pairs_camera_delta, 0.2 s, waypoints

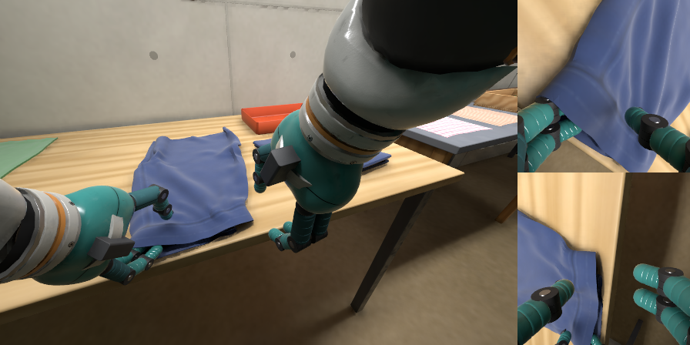R 18 45 260, -25 50 83, 43 82 -37, 50, tips 0 -34 146, 12 33 146, -12 33 147. L -153 87 288, 6 28 96, 37 -90 24, 34, tips 0 26 145, 12 -25 147, -12 -25 146. Base. Head -20 32. Camera 265, 0 -85 -53

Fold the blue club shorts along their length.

R: position x=+0 y=-1 z=+0 rotation rx=-0.7 ry=+0.3 rz=-0.2 grip=+1 thumb thumb_x=+0 thumb_y=+0 thumb_z=+0 index index_x=+0 index_y=+1 index_z=+0 middle middle_x=+0 middle_y=+0 middle_z=+0 | L: position x=-1 y=-3 z=+4 rotation rx=-0.1 ry=-0.1 rz=-0.1 grip=+1 thumb thumb_x=+0 thumb_y=+0 thumb_z=+0 index index_x=+0 index_y=+0 index_z=+0 middle middle_x=+0 middle_y=+0 middle_z=+0 | base forward=+1 left=+0 turn_left=+0.0
